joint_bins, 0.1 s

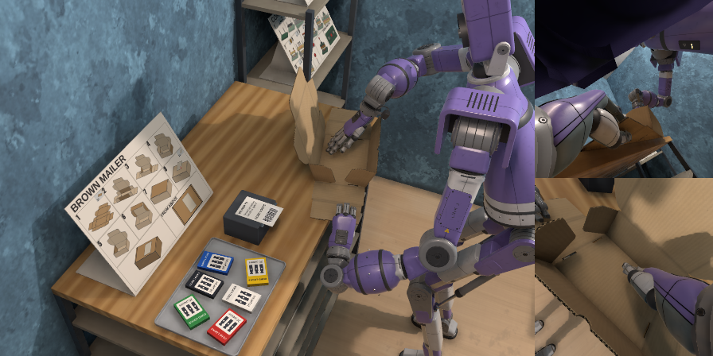R joints 78 38 -73 121 47 -86 53, 392 -58 845, -30 -12 -95, 86 38 -32, 30, tips 55 104 74, 27 144 97, 4 153 102, -18 145 97. L joints 21 25 8 65 137 -104 -110, 340 209 824, 22 -94 -24, -5 24 -97, 0, tips 15 -40 124, 22 -52 125, 5 -53 126, -12 -52 122. Torso joints 430. Base. Camera 66 1389 2067, 30 -66 -68, -91 -41 0

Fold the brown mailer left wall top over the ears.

128 128 128 128 128 128 128 40 128 128 128 128 128 128 128 128 128 128 128 128 127 128 129 131 128 129 129 0 128 128 128 128 128 128 128 128 128 128 128 128 128 128 128 128
